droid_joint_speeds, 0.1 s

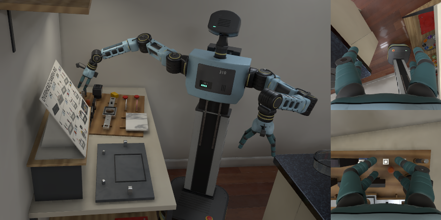R joints 73 128 -103 71 -74 45 -81, 70 -819 152, 14 -38 -91, -94 -35 0, 37, tips 19 -27 131, 19 26 131, -19 26 131, -19 -26 131. L joints 87 49 -71 88 -92 107 -51, 517 265 284, 0 0 -100, 0 -100 0, 112, tips 19 66 131, 19 -66 131, -19 -66 131, -19 66 131. Torso joints 728. Base. Camera 1672 181 978, -86 -24 -46, -31 95 9

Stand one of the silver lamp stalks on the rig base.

[0.10, -0.18, -0.28, -0.17, 0.08, -0.03, -0.05, 0.74, 0.000, 0.042, -0.015, 0.000, -0.071, -0.015, 0.000, -0.066, -0.017, 0.000, 0.062, -0.015, 0.00, 0.00, 0.00, 0.00, 0.00, 0.00, 0.00, 0.00, 0.000, 0.000, 0.000, 0.000, 0.000, 0.000, 0.000, 0.000, 0.000, 0.000, 0.000, 0.000, 0.000, 0.000, 0.000, 0.00]
